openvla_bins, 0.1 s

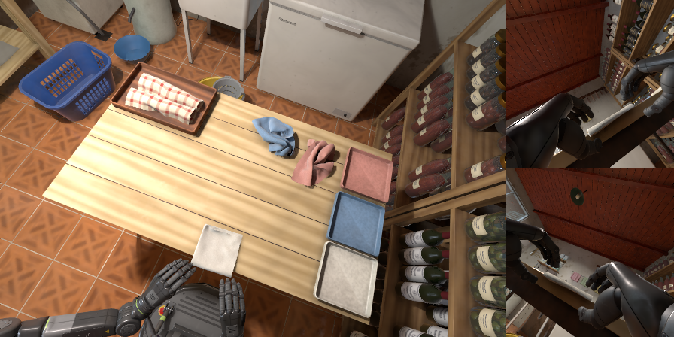R -89 374 768, -15 -76 63, 5 -64 -76, 40, tips 15 19 124, 21 74 125, 4 74 125, -13 75 122, -27 77 109. L -201 329 771, 67 -44 59, -33 54 78, 41, tips 15 -19 125, 21 -74 125, 4 -74 125, -13 -74 121, -27 -77 109. Base. Camera 858, 9 -38 -92

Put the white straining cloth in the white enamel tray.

128 127 129 128 128 128 107 128 128 128 128 128 128 128 128 128 128 128 128 128 128 128 129 127 128 128 128 128 107 128 128 128 128 128 128 128 128 128 128 128 128 128 128 128 128 128 128
